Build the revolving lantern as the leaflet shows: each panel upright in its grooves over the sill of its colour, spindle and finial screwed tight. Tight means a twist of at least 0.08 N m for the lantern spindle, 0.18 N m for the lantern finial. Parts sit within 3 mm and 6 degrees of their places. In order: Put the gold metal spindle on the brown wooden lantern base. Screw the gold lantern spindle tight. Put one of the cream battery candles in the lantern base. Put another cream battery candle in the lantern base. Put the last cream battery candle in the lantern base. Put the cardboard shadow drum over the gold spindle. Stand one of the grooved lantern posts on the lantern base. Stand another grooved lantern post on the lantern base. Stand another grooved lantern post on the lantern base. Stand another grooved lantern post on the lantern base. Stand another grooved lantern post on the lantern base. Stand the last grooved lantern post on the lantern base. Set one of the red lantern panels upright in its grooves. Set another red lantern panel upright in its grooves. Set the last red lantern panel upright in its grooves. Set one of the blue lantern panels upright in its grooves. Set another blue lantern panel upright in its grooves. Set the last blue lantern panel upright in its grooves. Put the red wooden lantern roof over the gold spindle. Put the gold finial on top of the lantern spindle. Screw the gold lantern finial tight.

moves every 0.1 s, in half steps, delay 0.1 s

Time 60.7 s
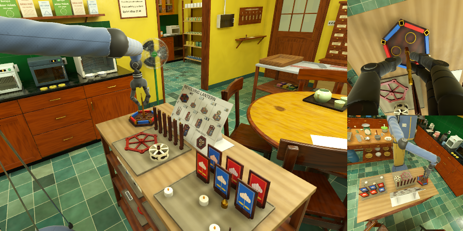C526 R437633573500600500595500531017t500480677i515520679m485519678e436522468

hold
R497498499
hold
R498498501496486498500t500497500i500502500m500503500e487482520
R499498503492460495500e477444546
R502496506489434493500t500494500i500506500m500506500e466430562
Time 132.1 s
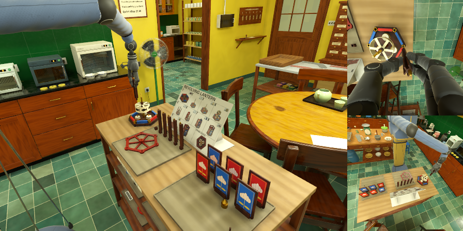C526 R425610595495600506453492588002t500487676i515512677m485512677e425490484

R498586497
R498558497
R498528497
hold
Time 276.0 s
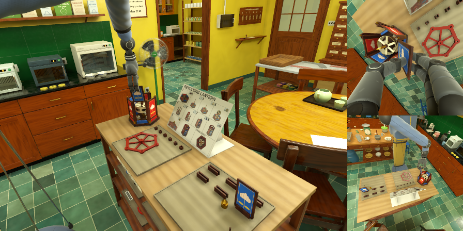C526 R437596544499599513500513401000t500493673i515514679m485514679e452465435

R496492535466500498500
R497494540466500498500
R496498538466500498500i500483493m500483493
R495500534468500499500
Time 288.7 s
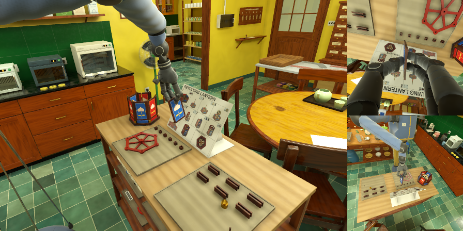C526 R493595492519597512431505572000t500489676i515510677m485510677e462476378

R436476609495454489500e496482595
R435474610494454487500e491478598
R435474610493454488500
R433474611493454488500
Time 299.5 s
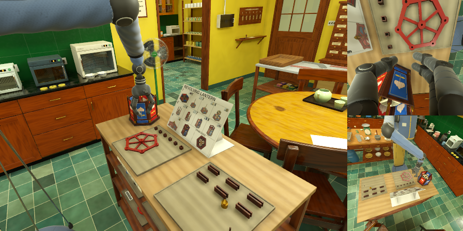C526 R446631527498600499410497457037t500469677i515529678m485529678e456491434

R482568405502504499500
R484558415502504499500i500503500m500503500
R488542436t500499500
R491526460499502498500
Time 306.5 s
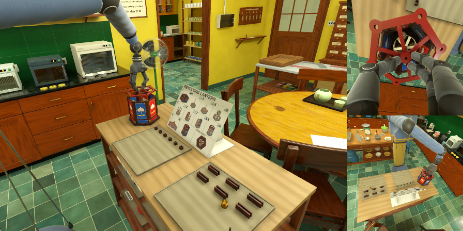C526 R436608578496600500428498431019t500479676i515523678m485517677e431481476

R497502502496496505500
R496506500
R496508498
R496510498
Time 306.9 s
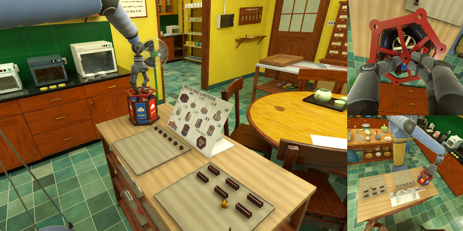C526 R437609579493600498430494429019t500479676i515523678m485517677e429482478

R497508499
R496506500
R496502500
hold
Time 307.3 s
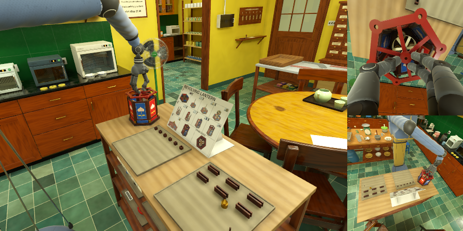C526 R437611579493600498430494429019t500479676i515523678m485517677e429484478

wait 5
R497496499
hold
hold
hold
R496498500499500498500
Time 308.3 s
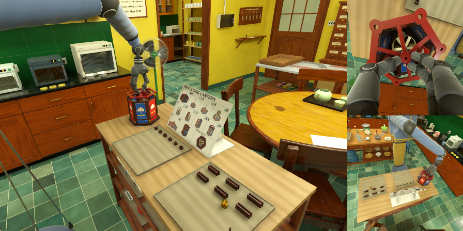C526 R437611579493600498430494429019t500479676i515523678m485517677e429484478

R494502502
R494506502499500498500
R497510499
R497510499
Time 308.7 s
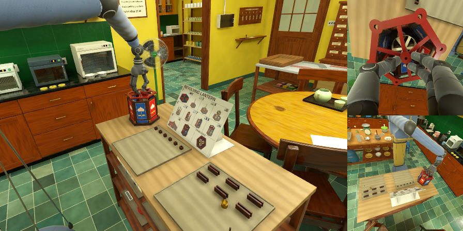C526 R436612579494600497430494429019t500479676i515523678m485517677e429484479

R497510499
R497510499
R497510499
R496506500
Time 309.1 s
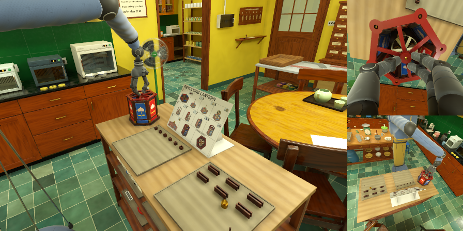C526 R437616579494600497430494429019t500479676i515523678m485517677e429486479

R496504500
hold
hold
hold
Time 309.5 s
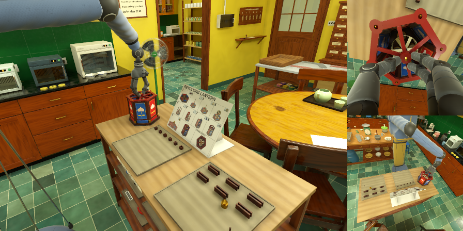C526 R436617579494600497430494429019t500479676i515523678m485517677e428487480

Rt500505499i500492498m500497499
Rt500501500i500499500m500499500
Rt500498500i500502500m500502500
Rt500497500i500503500m500503500
Rt500496499i500503499m500505500
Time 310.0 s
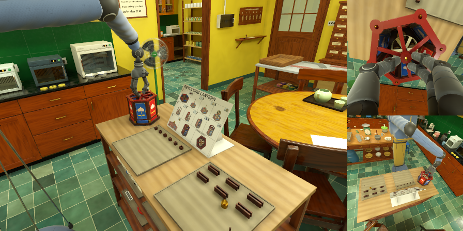C526 R436617579494600497430494429022t500477676i515525679m485518677e428487480

Rt500492500i500507500m500510501
Ri500505500m500510501
Ri500503500m500508501
hold
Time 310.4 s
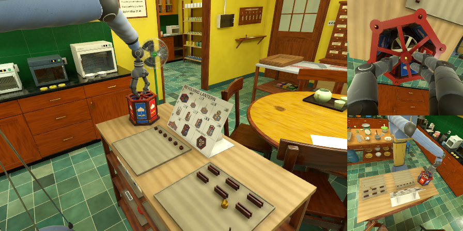C526 R436617579494600497430494429037t500470676i515531679m485527678e428487480

hold
R497486499
R498464497t500499500m500501500
R506444484
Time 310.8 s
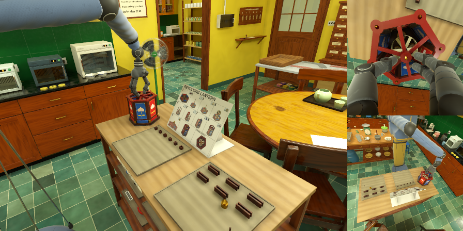C526 R436615579494600497430494429039t500469676i515531678m485530678e429487480

R517434463499502498500
R530444436500504500500i500499499
R546464409500506500500i500499500e554470421
R558488390498508501500e556478412
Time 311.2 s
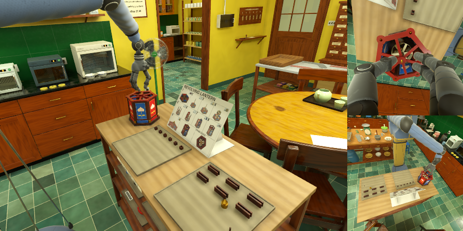C526 R442603569495600498428495431040t500468676i515530678m485530678e435478470

R562504385498508501500e555494408
R560516386499508498500t500502500i500498500m500498500e553504405
R558524385499508498500t500501500i500499500m500499500
R556526386497508499500
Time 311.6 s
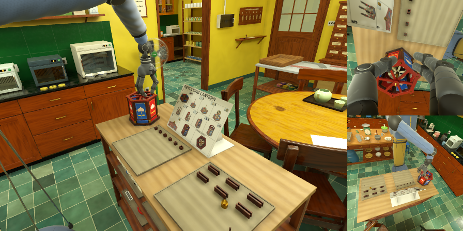C526 R454605548496600498425495434039t500468676i515530678m485530678e448474449

R557528388498506501500i500501500
R559528387500506500500i500500499e534512408
R559528387499508498500i500500499
R558526385499508498500i500499500
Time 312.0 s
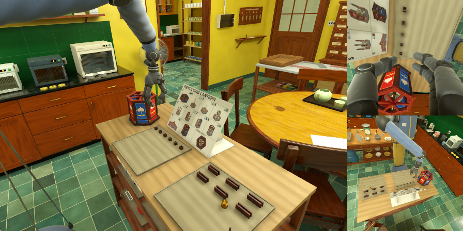C526 R469612520496600498421496439038t500469676i515529678m485529678e456476427

R557526388500508500500i500500501
R560528386499508498500t500501500i500499500m500499500e518516413
R558528385499508498500t500505499i500497499m500496499e514516418
R557526388499506498500t500501500i500498500m500499500e514534406
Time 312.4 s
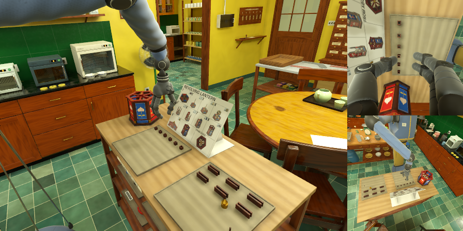C526 R482619496497600498417496444037t500469676i515529678m485529678e461478407

R559528387499506498500i500501500e512550403
R558528385499508498500i500501501e506536409
R559526387501508497500i500501500e501522416
R557526388501508497500e498520423
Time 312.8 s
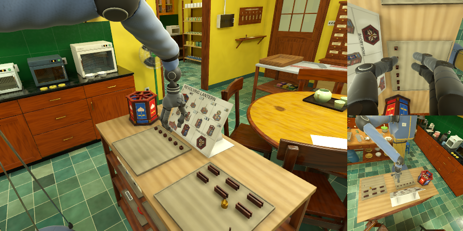C526 R495625472497600499415497448035t500471676i515528678m485528678e464484386

R556526386499508498500e496542419
R557528388499508498500t500501500i500498500m500499500e495546421
R560528386501508497500t500504499i500496499m500497499e491536430
R559526387501506497500t500501500i500499500m500499500e490522443
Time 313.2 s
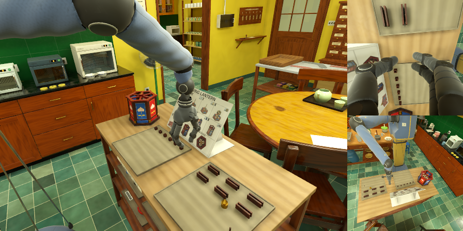C526 R508632447498600499412498453034t500471676i515527678m485528678e463491367

R556526386499508498500i500501500m500501500e493520448
R557526388499508498500t500499501i500501501m500501501e493524455
R557526388501508497500e489538450
R559526387501508497500e487542454
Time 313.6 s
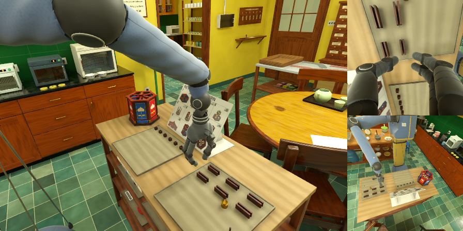C526 R522638423499600499409498458033t500472676i515527678m485527678e460494355

R559526384501508497500
R556526391501506497500m500499500
R552522396501506497500
R542518417499506498500
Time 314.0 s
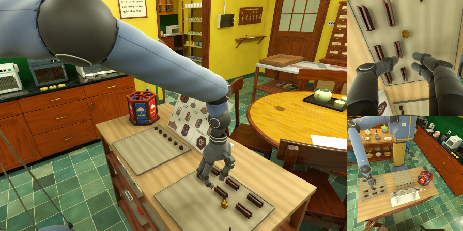C526 R535645399499600500407499463033t500472677i515527678m485527678e458501345

R528512440499504498500
R516504469
R505498485
hold
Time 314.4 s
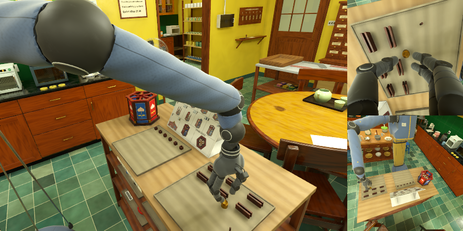C526 R541648388499600500406500465032t500472677i515527678m485527678e457504343

hold
hold
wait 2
R497496502
hold
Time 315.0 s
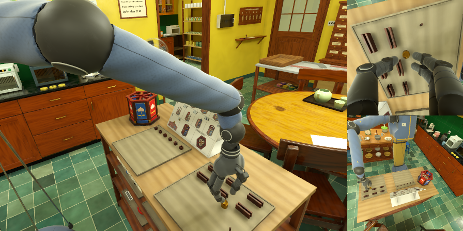C526 R541648388500600500406500465032t500472677i515527678m485527678e457504343

hold
hold
R496520500t500501500i500499500m500499500
R496546500t500503500i500497500m500497500
R496556500t500504499i500497499m500497499
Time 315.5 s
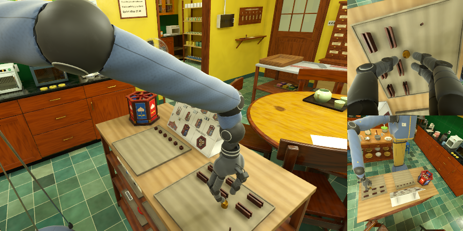C526 R541649388500600500406500465032t500472677i515527678m485526678e457505343

R497546502t500503500i500496500m500496500
R497526502t500505500i500495500m500495500
R497508499499502498500i500495500
Rt500504500i500499500m500495500
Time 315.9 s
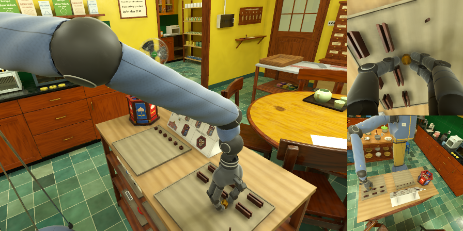C526 R541660388500600500406500465024t500476676i515523678m485522678e458511348

Rt500505500m500495500
Rm500495500
Rt500499500m500495500
Rt500503499i500496499m500497499
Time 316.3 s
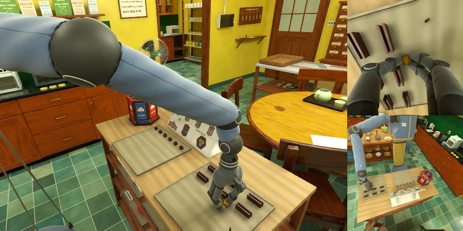C526 R541660388500600500406500466017t500480677i515521678m485518678e458511348

R496498500t500511496i500490497m500491497
R496492500t500520492i500485495m500486494
R496484500t500521490i500485494m500485493e502494511
R496476500t500520491i500485494m500483493
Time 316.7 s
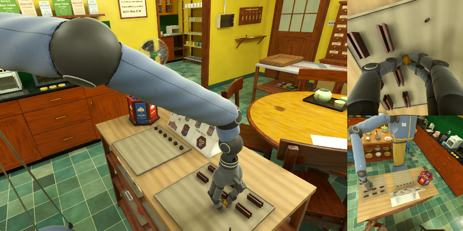C526 R541660388500600500406500466012t500482676i515519678m485516678e458511347

R498474501i500484494
R497482499
hold
hold
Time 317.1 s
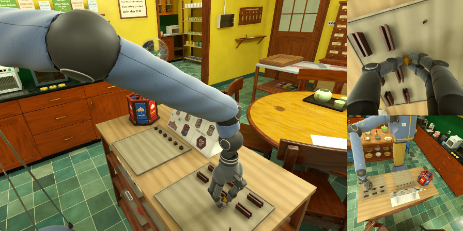C526 R541656388500600500406500466011t500484675i515518677m485516678e458508346

R496496500
R496492500
R496472500
R493450504500498500500
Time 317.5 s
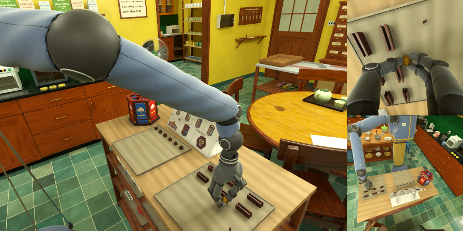C526 R541656388500600500406500466011t500484675i515518677m485516678e458508346

R483434522500490500500
R472430549500482500500
R457436577500472500500
R444448599498464501500
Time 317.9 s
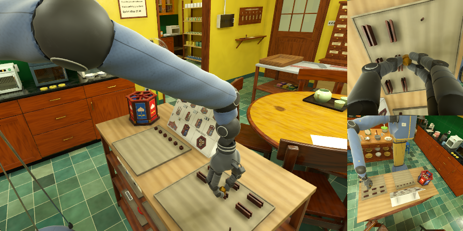C526 R538644393501600500409501459011t500484675i515518677m485516678e457501342

R439460610498462501500
R437468613499460503500
R436470612501458502500e513476554
R436470612501458502500e515474561
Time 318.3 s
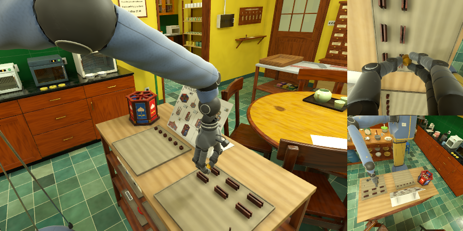C526 R526636415501600499423500436011t500484675i515518677m485516678e458495347

R436468612500458500500
R436468612500460500500
R436470612501460502500
R436470612499458503500e513484580
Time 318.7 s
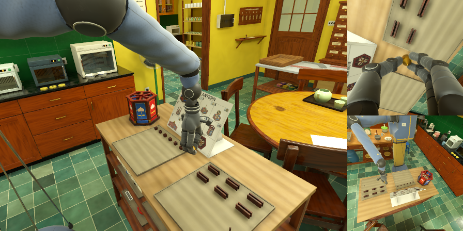C526 R513630439501600500446501416011t500484675i515518677m485516678e461489358

R437468613498458501500e511478581
R437466613500460500500e508478587
R436468612500460500500
R435470610500458500500
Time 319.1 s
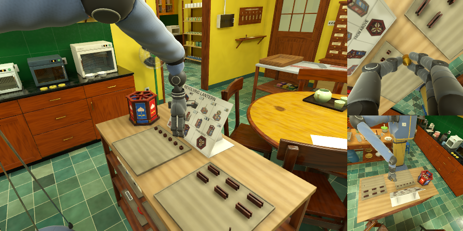C526 R500624463501600500474500403011t500484675i515518677m485516678e463484375

R438468611500458500500
R438470611500460500500e496482595
R436470612500460500500e492480600
R436468612498460501500e488480600
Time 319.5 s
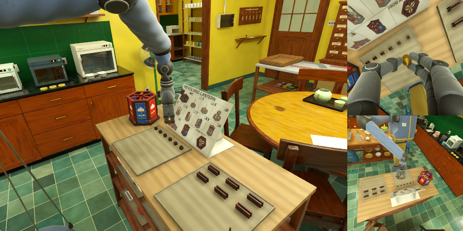C526 R486618486502600500505500400011t500484675i515518677m485516678e463479393

R434468613499460503500e484486602
R436470612500460500500e480486603
R438470611500458500500
R438468611500458500500
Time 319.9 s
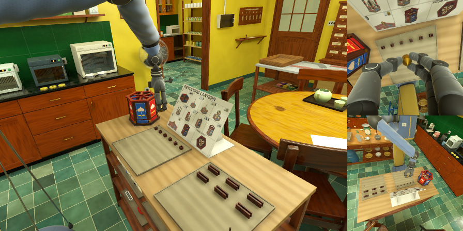C526 R473613510501600500534499406011t500484675i515518677m485516678e459474415

R436468612500460500500
R436470612500460500500
R433470611500460500500
R436468612502460499500e449482606
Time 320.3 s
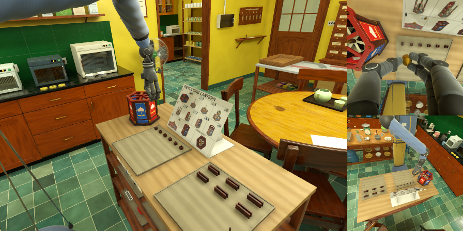C526 R460607534501600499561499421011t500484675i515518677m485516678e452471437

R436468612502458499500e443484607
R436470612499458498500
R436478609499460498500
R439490602500462500500t500518492
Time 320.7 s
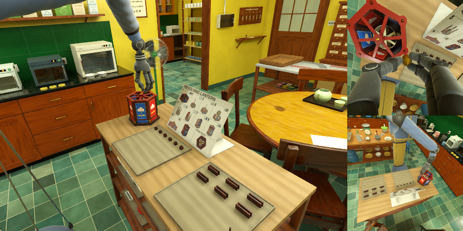C526 R447601558502600500582498443011t500484675i515518677m485516678e440466459

R450510582500470500500
R465528557502480499500
R482538531502488499500
R494536509
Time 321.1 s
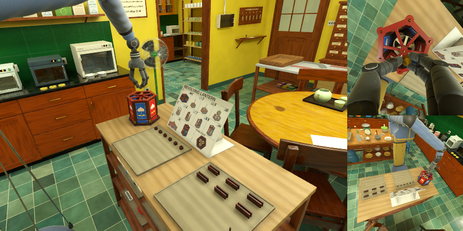C526 R436603576502600499593498463011t500483675i515518677m485516678e428469476

R496524498
hold
hold
hold
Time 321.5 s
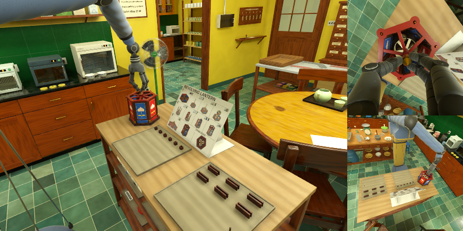C526 R436609577502600500594498466011t500483675i515518677m485516678e428473478

R497498499502500499500
R499500498502500496500
hold
hold
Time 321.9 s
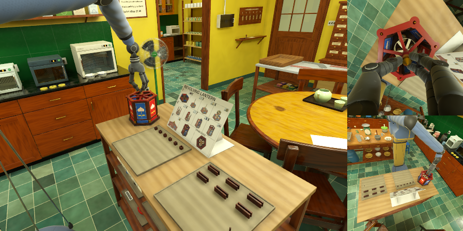C526 R436609577503600501594497465011t500483675i515518677m485516678e428473477

hold
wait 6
R497500499
R497502499
R497504499499500498500
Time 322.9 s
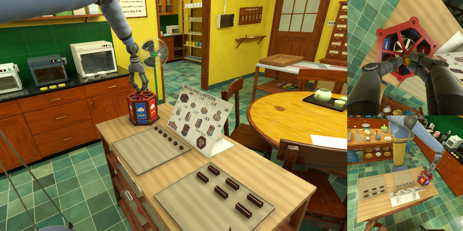C526 R436609577504600501594497465011t500483675i515518677m485516678e428473477

R497504499
R496506500
R496506500
R497506499
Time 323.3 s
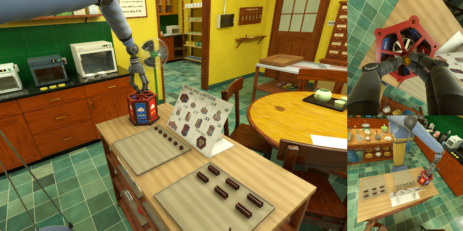C526 R436611577504600500594496465011t500483675i515518677m485516678e428474478

R497506499
R496504498
R494502499
hold
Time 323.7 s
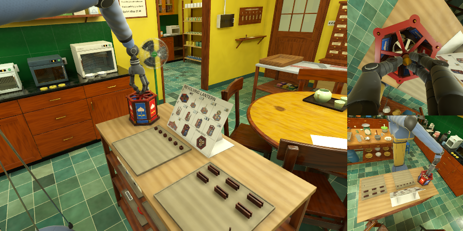C526 R436612577504600500594496465011t500483676i515518677m485516678e428475478

hold
R496500500500510500500
R496500500500524500500
R497500502500540500500
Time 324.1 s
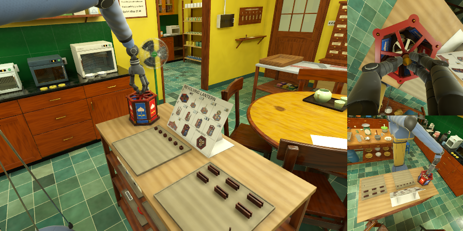C526 R436612577504600500592496461011t500484675i515518677m485516678e428475478

R497500502502556499500
R497500502502576499500
R497500502500590500500
R498500501500596500500
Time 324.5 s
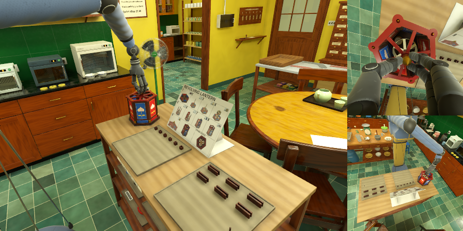C526 R436612577504600499565497424011t500483676i515518677m485516678e429480478

R498502501499598498500
R498500501501598497500
R498500501501598497500
R499502498502598499500
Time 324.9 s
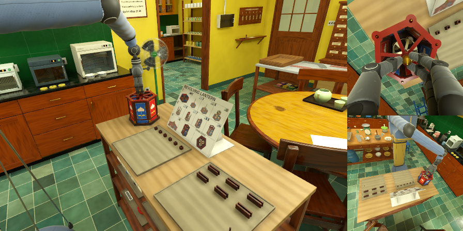C526 R437612578503600496499496400011t500483676i515518677m485515677e430489478

R499502498500598500500
R499502498500598500500
R499502498499598498500
R498502497499598498500
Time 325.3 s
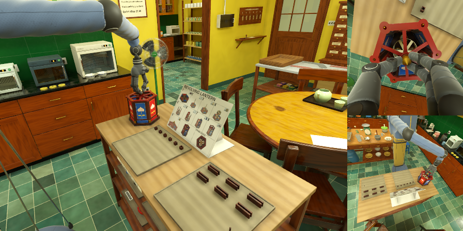C526 R438612578499600496433496426011t500483676i515518677m485515677e431497477

R498502497502598499500e503532498
R497502495502598499500
R497502495499596498500
R497502495500596500500
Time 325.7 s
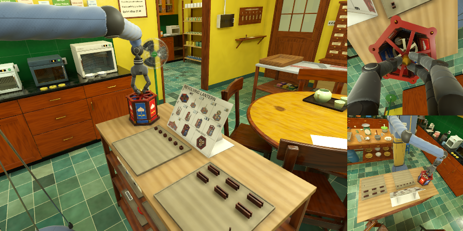C526 R438612578497600497401497488011t500483676i515517677m485515677e433503474

R496502493502598499500
R496502493502598499500
R494502494499596498500
R494502494500594500500
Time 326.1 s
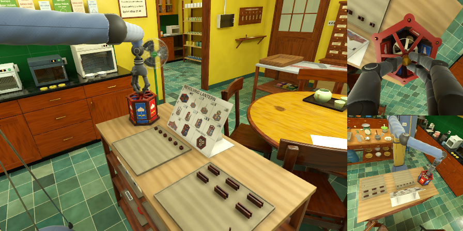C526 R439612577496600500413496549011t500483676i515517677m485515677e436509470

R492502495500594500500e505518492
R492502495500594500500e504516491
R492502495499592498500e500516493
R491502496499592498500e498514497
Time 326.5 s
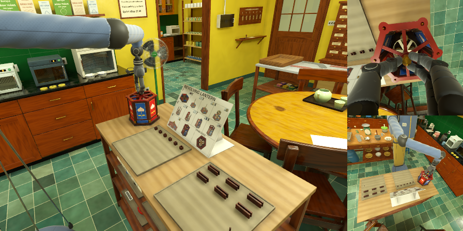C526 R438612576497600503472496596011t500483676i515518677m485515677e437513467

R491502496502592499500e502510496
R491502496502592499500e501510497
R491502496500592500500e496508505
R492502498500586500500e495494510
